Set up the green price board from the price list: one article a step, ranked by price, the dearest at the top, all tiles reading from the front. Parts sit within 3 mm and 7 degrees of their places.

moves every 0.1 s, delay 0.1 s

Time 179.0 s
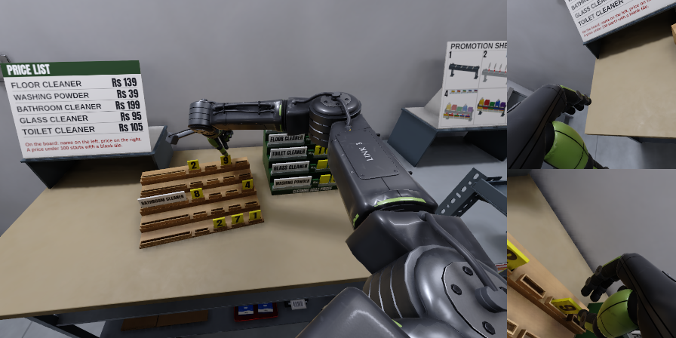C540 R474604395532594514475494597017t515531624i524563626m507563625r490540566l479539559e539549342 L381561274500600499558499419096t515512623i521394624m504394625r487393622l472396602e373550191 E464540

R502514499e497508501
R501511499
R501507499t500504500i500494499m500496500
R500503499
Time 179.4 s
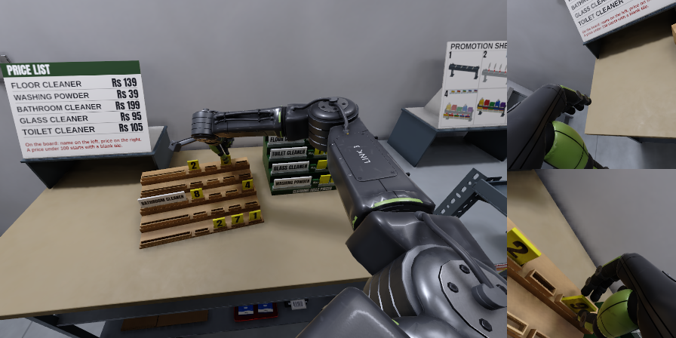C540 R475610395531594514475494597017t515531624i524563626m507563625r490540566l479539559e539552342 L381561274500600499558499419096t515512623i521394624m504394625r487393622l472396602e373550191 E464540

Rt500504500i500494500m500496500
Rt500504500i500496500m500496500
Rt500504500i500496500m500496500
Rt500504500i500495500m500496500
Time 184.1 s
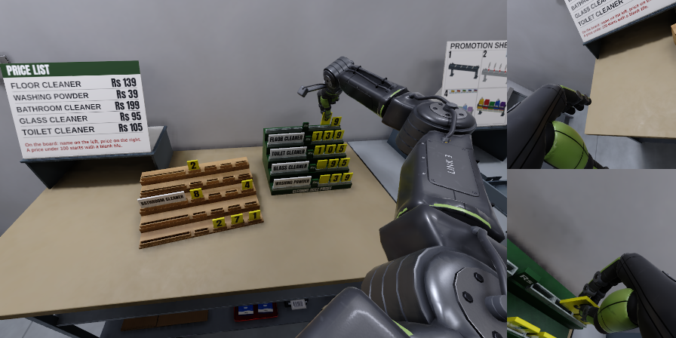C540 R569588432533594510493492599001t515538624i524553626m506555625r490543556l478541551e581550331 L381561274500600499558499419096t515512623i521394624m504394625r487393622l472396602e373550191 E464540

R500504499
R499504498
R499504498
R500504498
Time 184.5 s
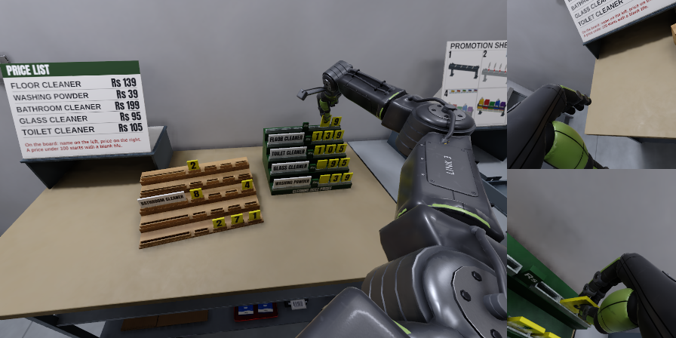C540 R569591432533594510493492599001t515538624i524553626m506555625r490543556l478541551e581551331 L381561274500600499558499419096t515512623i521394624m504394625r487393622l472396602e373550191 E464540

R500504499
R500504499
hold
hold
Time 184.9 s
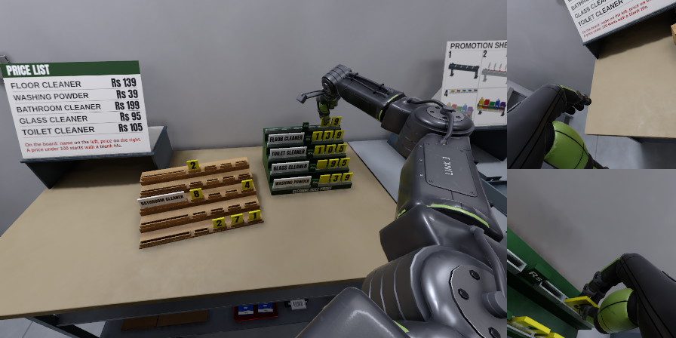C540 R569593432533594510493492599001t515538624i524553626m506555625r490543556l478541551e581551331 L381561274500600499558499419096t515512623i521394624m504394625r487393622l472396602e373550191 E464540

Rt502510497
Rt501505499i499497499m500498499
R500498498t500499500i500501500m500501500
Rt500498500i500503500m500503500
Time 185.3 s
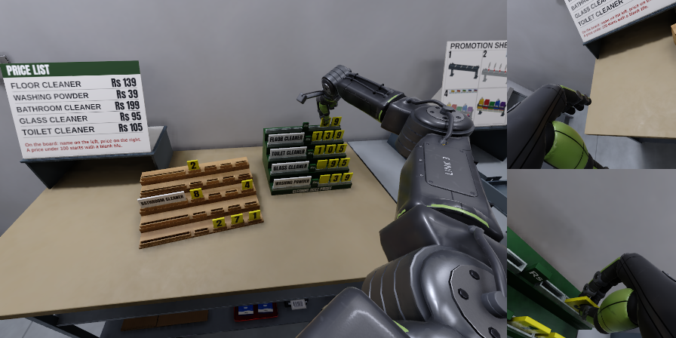C540 R569593432533594510493492599001t515537625i524553626m506555625r490543556l478541551e581552331 L381561274500600499558499419096t515512623i521394624m504394625r487393622l472396602e373550191 E464540

R500496497t500496500i500505500m500505500
R500486497t500495500i501509501m500505500r500498502l500499502
R497477496t500497500i500506500r500497504l501497503
R487478487r500498506l500498505
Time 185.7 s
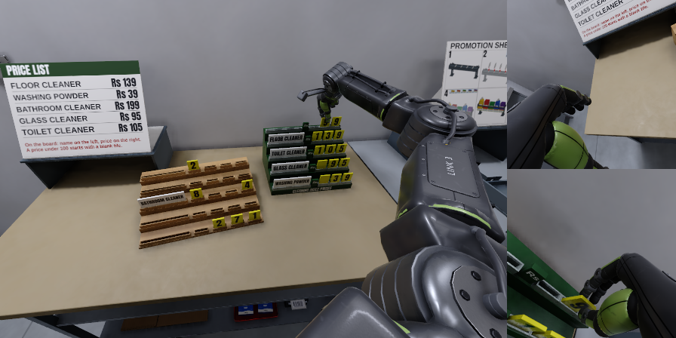C540 R569591431533594510493492599010t515534625i524558626m506559625r490543556l478541552e582551330 L381561274500600499558499419096t515512623i521394624m504394625r487393622l472396602e373550191 E464540

R475485475t500498500i499502499m500502500
R465494464m500502500r500500503l500500502e514497490
R458501457i500501500r500500502l501500502
R454507452499499500500r500500502
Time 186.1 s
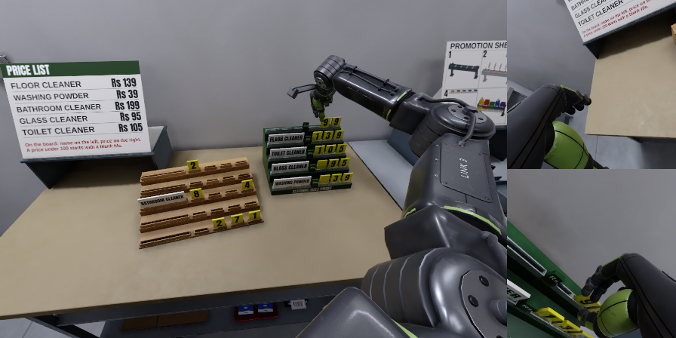C540 R557585420533594511493491599016t515531625i523563625m506562625r490540562l478539556e585550328 L381561274500600499558499419096t515512623i521394624m504394625r487393622l472396602e373551191 E464540

R452512450499498500500r500500502
R452517449499497500500r500500502l500500502
R452522449498496500500r500500502
R455527447498495501500e494500504
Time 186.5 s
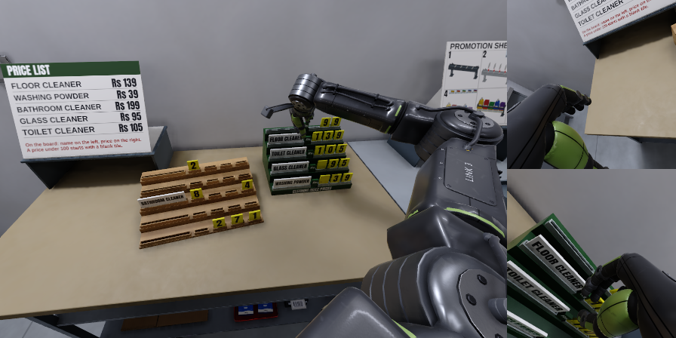C540 R537591400533594512489491599017t515531625i524563626m506563625r490540565l479539559e588551326 L381561274500600499558499419096t515512623i521394624m504394625r487393622l472396602e373551191 E464540

R459531446498494501500
R461533445498494500500
R462534445498495500500
R465532449499496500500
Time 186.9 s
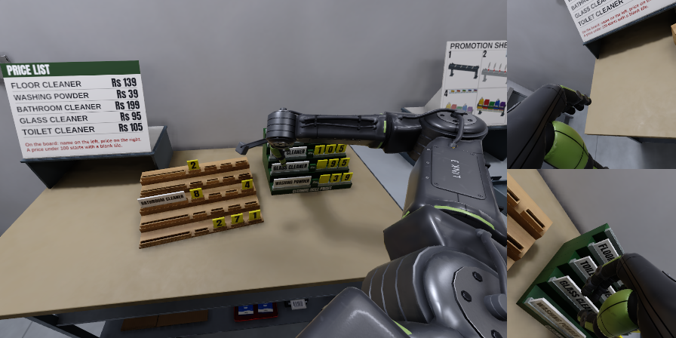C540 R522602380532594513482493598017t515531625i524563626m506563625r490540566l478539559e585552329 L381561274500600499558499419096t515512623i521394624m504394625r487393622l472396602e373550191 E464540

R467529453499497500500e469503517
R471525459499497500500e468503516
R476521464e468504514
R482517471499499500500e474506511
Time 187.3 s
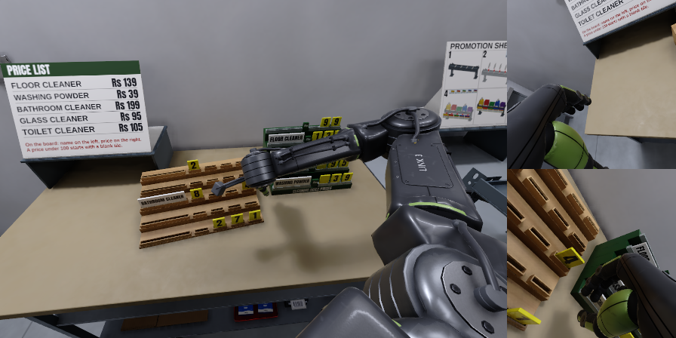C540 R506616359531594514477493597017t515531625i524563626m506563625r490540566l478539559e573554335 L381561274500600499558499419096t515512623i521394624m504394625r487393622l472396602e373550191 E464540

R485513478
R489510484499499500500
R494507490
R498503495
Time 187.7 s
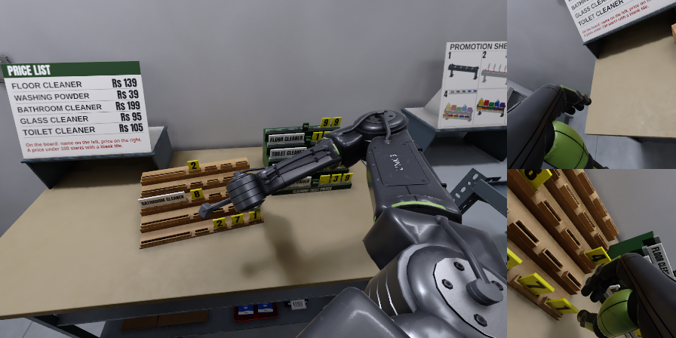C540 R500623350531594514475494597017t515531625i524563625m506563625r490540566l478539559e563557339 L381562274500600499558499419096t515512623i521394624m504394625r487393622l472396602e373551191 E464540

R500501498
hold
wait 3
R501499501
R502499501
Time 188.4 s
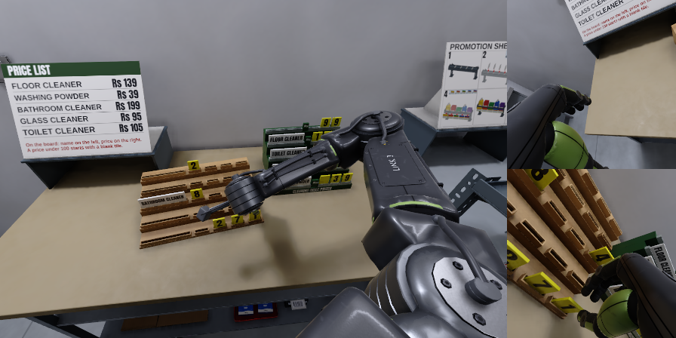C540 R500623350531594513475494597017t515531625i524563626m506563625r490540566l478539559e562558340 L381562274500600499558499419096t515512623i521394624m504394625r487393622l472396602e373551191 E464540

hold
hold
hold
R500505499501500500500
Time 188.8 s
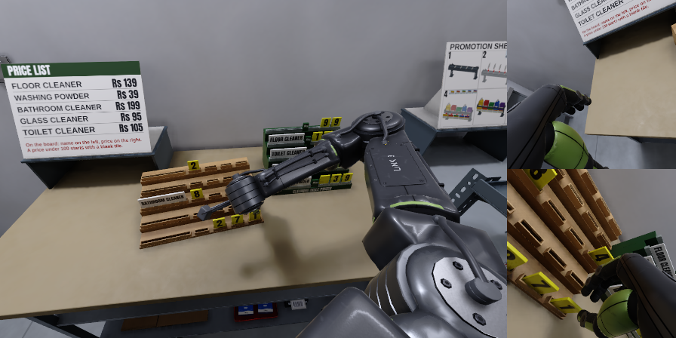C540 R500623350531594513475494597017t515531625i524563626m506563625r490540566l478539559e563558340 L381562274500600499558499419096t515512623i521394624m504394625r487393622l472396602e373551191 E464540

R500511499
R500514499501499500500
R500514499
R500511499
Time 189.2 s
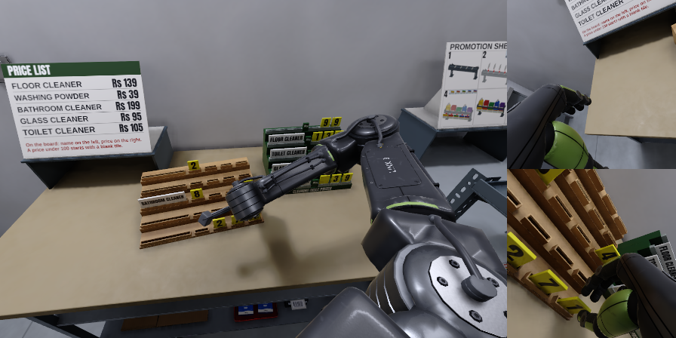C540 R500628350531594515475493596017t515531625i524563626m506563625r490540566l478539559e561560340 L381562274500600499558499419096t515512623i521394624m504394625r487393622l472396602e373551191 E464540

R501507499t500506500i500495500m500495500
R501503499
Rt500506500i500494500m500495500
Rt500506500i500494500m500495500
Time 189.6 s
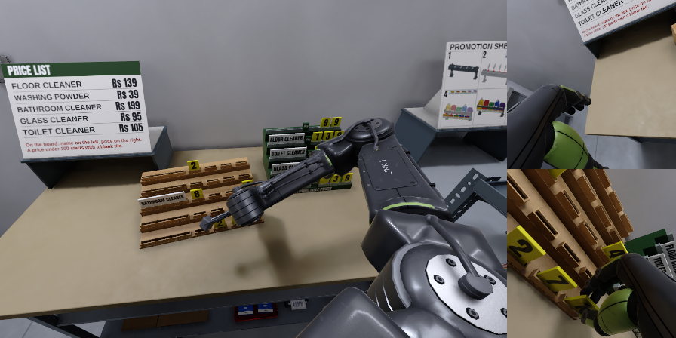C540 R500631350531594515475493596008t515535625i524558626m506558625r490540566l478539559e561562340 L381562274500600499558499419096t515512623i521394624m504394625r487393622l472396602e373551191 E464540

R501499500t500505500i500494500m500495500
Rt500506500i500494500m500495500
Rt501505498i499498499m500499499
Rt501510497i499496498m500498498r500500499l500500499
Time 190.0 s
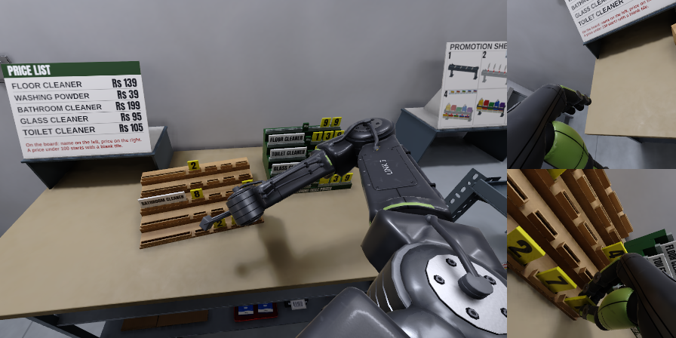C540 R500631350531594515475493596002t515538626i525554627m507555626r490540566l478539559e561562340 L381562274500600499558499419096t515512623i521394624m504394625r487393622l472396602e373551191 E464540

Rt501513495i498494497m499496497r500500497l501500497
Ri499496497
R501498499r500500497
R501489500r500500497l501501497
